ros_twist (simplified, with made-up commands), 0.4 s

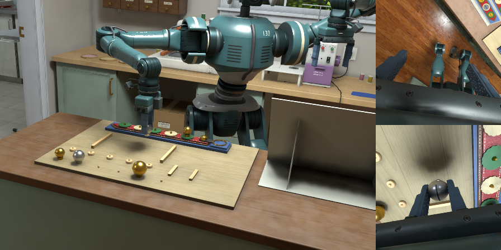R 340 -425 86, 1 -1 -100, -85 53 -1, 32. L 364 204 322, 0 0 -100, 0 -100 0, 110. Base. Camera 1588 -613 581, -90 24 -35, 23 97 6

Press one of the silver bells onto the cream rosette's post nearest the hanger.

right_twist: {linear: {x: -0.125, y: 0.169, z: -0.008}, angular: {x: 0.00, y: 0.00, z: 0.00}}
right_gripper: {position: 0.000}
left_twist: {linear: {x: 0.000, y: 0.000, z: 0.000}, angular: {x: 0.00, y: 0.00, z: 0.00}}
left_gripper: {position: 0.110}
cmd_vel: {linear: {x: 0.000, y: 0.000}, angular: {z: 0.000}}
